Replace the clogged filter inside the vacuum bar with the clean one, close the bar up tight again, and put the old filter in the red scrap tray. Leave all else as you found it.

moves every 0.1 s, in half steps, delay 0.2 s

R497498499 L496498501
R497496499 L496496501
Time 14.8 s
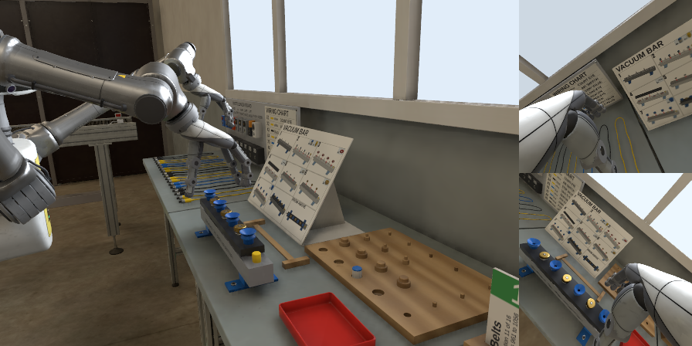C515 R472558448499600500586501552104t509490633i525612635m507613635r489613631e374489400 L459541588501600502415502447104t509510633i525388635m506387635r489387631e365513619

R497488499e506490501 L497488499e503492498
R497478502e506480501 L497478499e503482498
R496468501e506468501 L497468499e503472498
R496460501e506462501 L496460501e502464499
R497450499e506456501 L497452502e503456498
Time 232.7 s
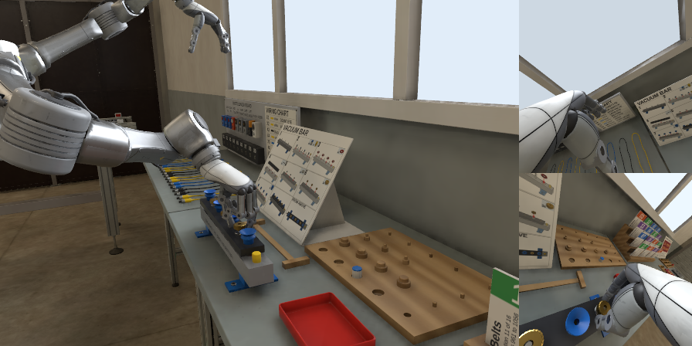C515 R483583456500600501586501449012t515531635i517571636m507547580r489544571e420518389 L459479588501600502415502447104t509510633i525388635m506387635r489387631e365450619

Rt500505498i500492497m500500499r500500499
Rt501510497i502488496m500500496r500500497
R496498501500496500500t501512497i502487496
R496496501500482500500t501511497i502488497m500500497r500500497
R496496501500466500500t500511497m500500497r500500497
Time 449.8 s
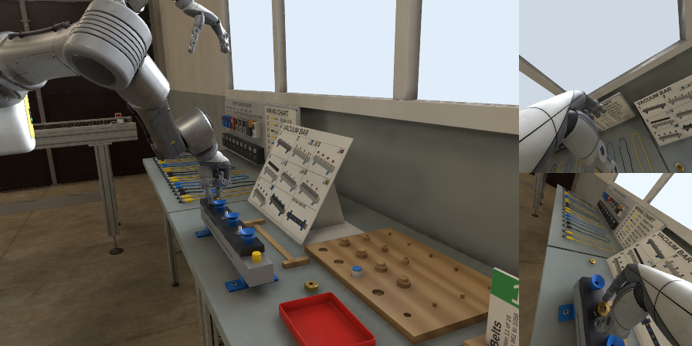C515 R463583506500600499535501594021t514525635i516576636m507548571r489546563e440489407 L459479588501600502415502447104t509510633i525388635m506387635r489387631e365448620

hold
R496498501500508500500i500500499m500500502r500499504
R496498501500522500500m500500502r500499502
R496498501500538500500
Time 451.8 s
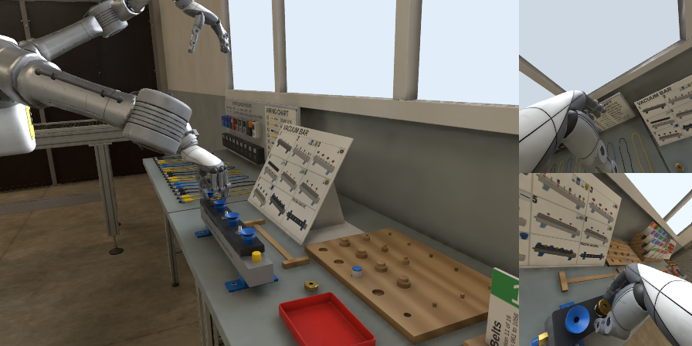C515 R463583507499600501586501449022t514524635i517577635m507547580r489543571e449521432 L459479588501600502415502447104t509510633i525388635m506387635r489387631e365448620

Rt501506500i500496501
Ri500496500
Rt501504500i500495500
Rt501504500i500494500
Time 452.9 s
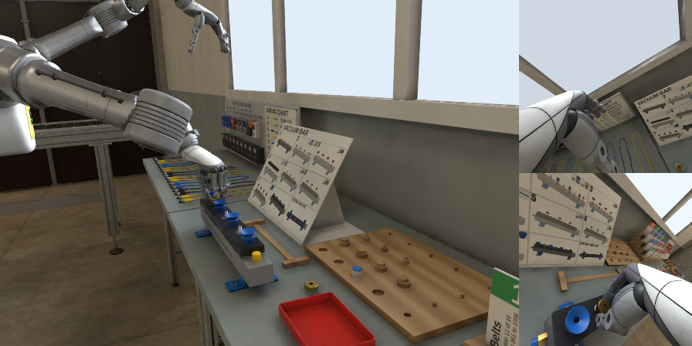C515 R463583507499600500586501449011t516532634i516572636m507547579r489543570e449521432 L459479588501600502415502447104t509510633i525388635m506387635r489387631e365448620

R496498501500470500500t501511497m500500497r500500497
R497496499500452500500t500511497m500500497r500500497
R498496501500436500500t501511497i502487496m500500497r500500497e489458449
R498496501500422500500t500510497m500500497r500501497
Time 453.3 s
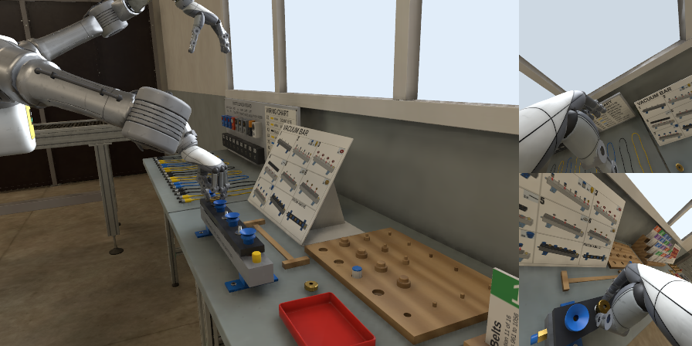C515 R463583507500600500592500462010t516533634i516572636m507547574r489543566e449518428 L459479588501600502415502447104t509510633i525388635m506387635r489387631e365448620

R497496499501414502500t500511497m500500497r500501497
R496498501503408501500t500512497m500500497r500501497
R496498501503404501500t500512497m500501497r500501498e469434431
R496496501503404501500t500511497
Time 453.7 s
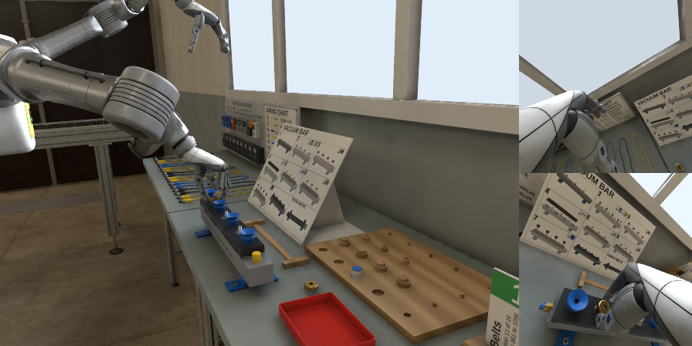C515 R463583507499600499599501516011t516532634i517570635m507547571r489544563e444508414 L459479588501600502415502447104t509510633i525388635m506387635r489387631e365448620

R497496499503408501500t500511497r500502499
R497496499503416501500t500512497m500501499
R497496499503426501500t500512497i501489497
R498496501502442503500t500512497
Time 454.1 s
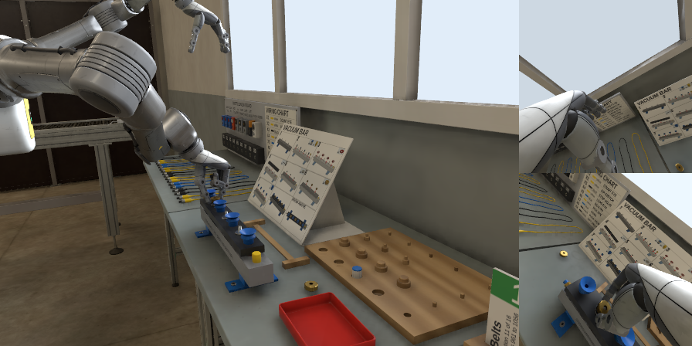C515 R463583506500600498568501573011t515532634i517570635m507548568r489546561e440496406 L459479588501600502415502447104t509510633i525388635m506387635r489387631e365448620

R498496501501458502500t500512497
R498496501501478502500t500512497
Rt500512497
Rt500512497
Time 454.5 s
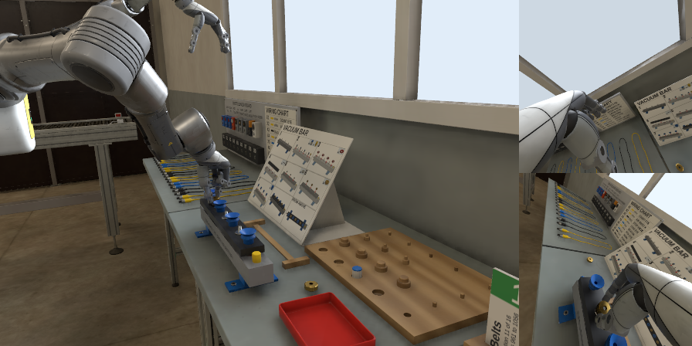C515 R463583506500600499536501593012t515531634i516570635m507549567r489547560e440489406 L459479588501600502415502447104t509510633i525388635m506387635r489387631e365448620

Rt500512497
R497498502t500509498i501492498
Rt500503499i500497499
Rt500499500i500501500
hold
Ri500501500
Rt500500499i500501500
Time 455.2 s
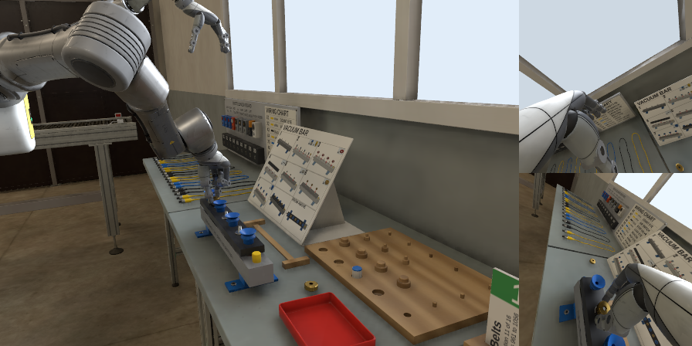C515 R463583506499600499535501594015t515529634i516571635m507549567r489547560e440489406 L459479588501600502415502447104t509510633i525388635m506387635r489387631e365448620

Rt500498500i500503500
Rt499495500i500505500m500499504r500499503
Rt499495500m500498507r500499506
Rt500497500m500498508r500499506
Rm500499508r500499506
R496498501500514500500m500500502r500498505
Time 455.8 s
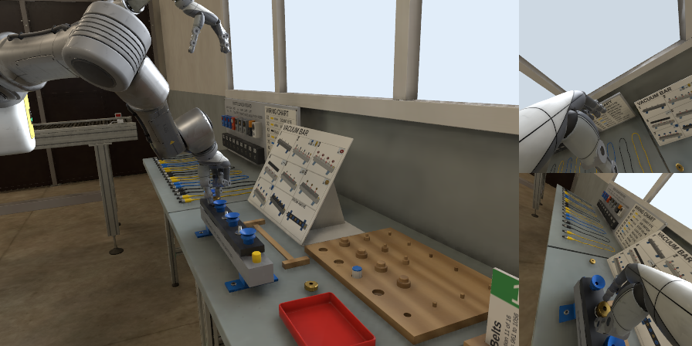C515 R463583507499600499535501594021t514524634i516576635m507547573r489546565e440489406 L459479588501600502415502447104t509510633i525388635m506387635r489387631e365448620

R496498501500530500500m500500502r500498504
R497498499501548497500m500500502e498534497
R498498501501562497500
R498498501500576500500m500501502
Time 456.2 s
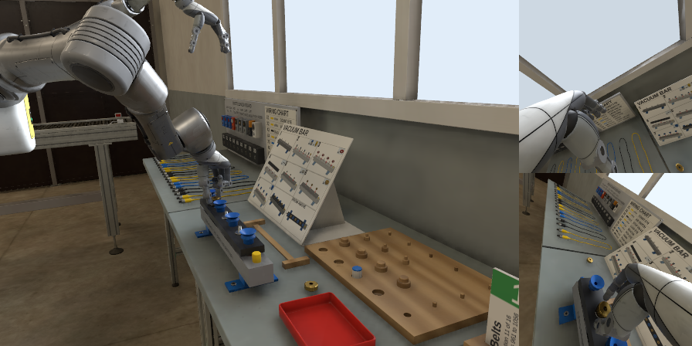C515 R463583506499600499548501588021t514524634i516577635m507546577r489543571e439493405 L459479588501600502415502447104t509510633i525388635m506387635r489387631e365448620

R498500501500586500500
R497500502499594498500e527562547
R497498502499596498500
R498498501497596499500
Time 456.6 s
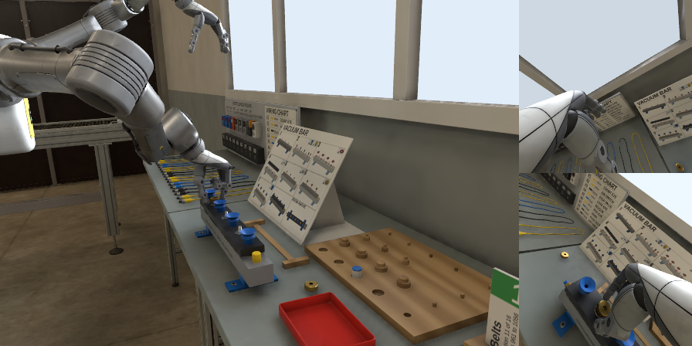C515 R463583507498600501587501550022t514524634i516577635m507547580r489543571e442504409 L459479588501600502415502447104t509510633i525388635m506387635r489387631e365448620

R498498501496592498500
R497498502496582498500e527552581
R497498502496572498500
R497496502496558501500
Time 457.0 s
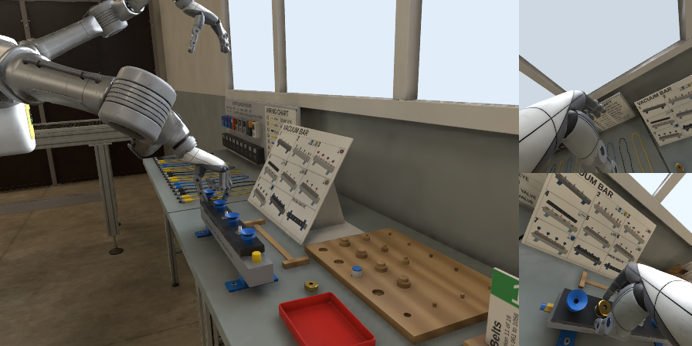C515 R463583507499600502599501486022t514524634i516577635m507547580r489543571e447516423 L459479588501600502415502447104t509510633i525388635m506387635r489387631e365448620

R496498501496542501500
R496496501497522499500
R497498499497508499500
R497498499
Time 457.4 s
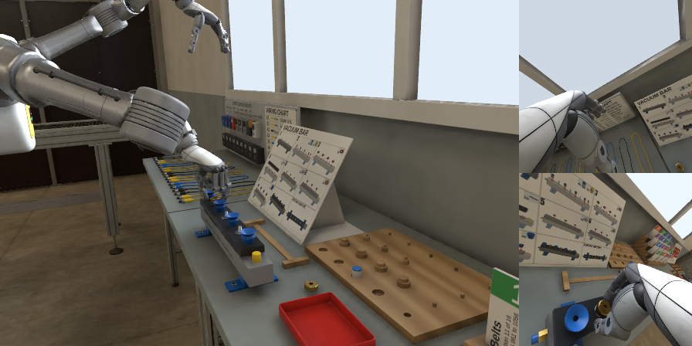C515 R463583507499600501587501451022t514524634i516577635m507547580r489543571e449521431 L459479588501600502415502447104t509510633i525388635m506387635r489387631e365447620

hold
hold
hold
Rt501504500i500498500
Rt501505500i500496500
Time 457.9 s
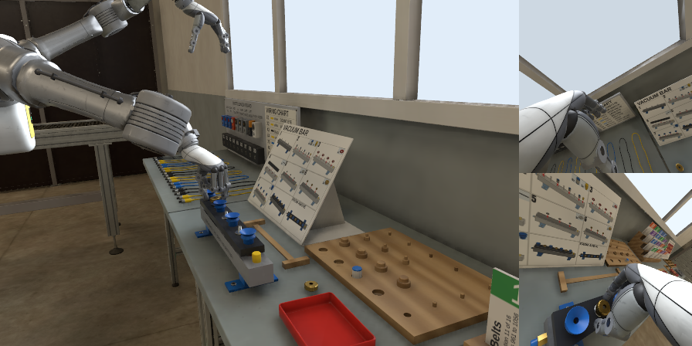C515 R463583507500600500586501450022t514524634i516577635m507547580r489543571e449522432 L459479588501600502415502447104t509510633i525388635m506387635r489387631e365447620

Rt501505500
Rt501504500i500496500
Rt501504500i500496500
Ri500501500
Rt501503500i500501500
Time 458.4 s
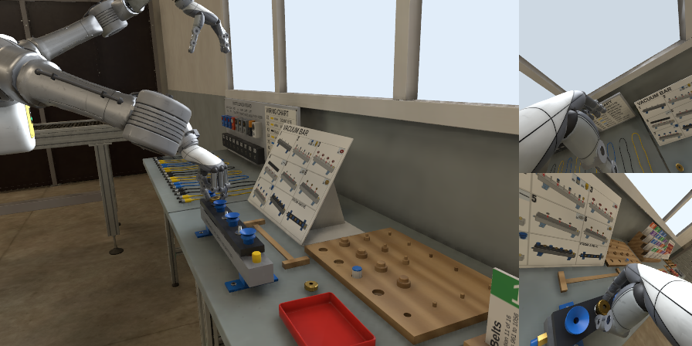C515 R463583507500600500586501450013t515531634i516574635m507547580r489543571e449522432 L459479588501600502415502447104t509510633i525388635m506387635r489387631e365447620

Rt500502499i500495499
Rt500506498i501490498m500500497r500501498
Rt501510497i502487497r500500497
R497498499500492500500t501510497m500500496r500500497
R496498501500480500500t500510497m500500497r500500497
R496498501500462500500t501510497m500500497r500500497e498474472
R498498501500444500500t501509498i501489497m500500497r500500497
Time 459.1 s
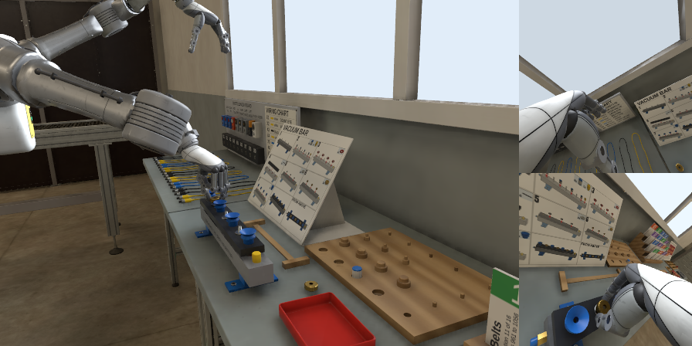C515 R463583507499600500589501455011t516533633i517572635m507547576r489544568e449521430 L459479588501600502415502447104t509510633i525388635m506387635r489387631e365447620

R497498502502430499500t501509498m500500497r500501497
R496498501503418501500
R497498499503410501500t500510498m500500497r500501497e473438426
R497498499503404501500t500510498m500500497r500501497
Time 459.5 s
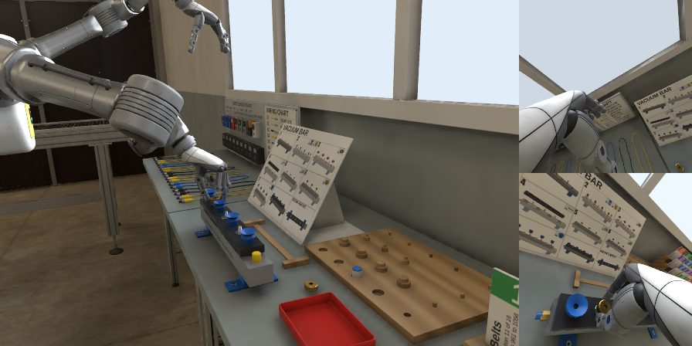C515 R463583507499600500600501500011t516533634i516571635m507547572r489545564e446513419 L459479588501600502415502447104t509510633i525388635m506387635r489387631e365448620

R498496501503404501500t500510498m500500497
R498496501503406501500t501510497m500501498r500501498
R500498500503412501500t501511497m500501498r500501499
R500498500503420501500t501510497i502491498
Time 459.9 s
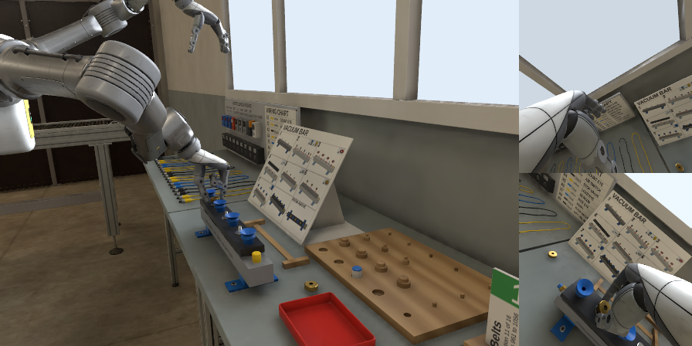C515 R463583507499600499578501562011t515532634i516570635m507548569r489546561e441500407 L459479588501600502415502447104t509510633i525388635m506387635r489387631e365448620

R498498501503434501500t500510497i501491498
R498496501503450501500t501510497
R498496501501468502500t501510498i501492498
Rt501511497
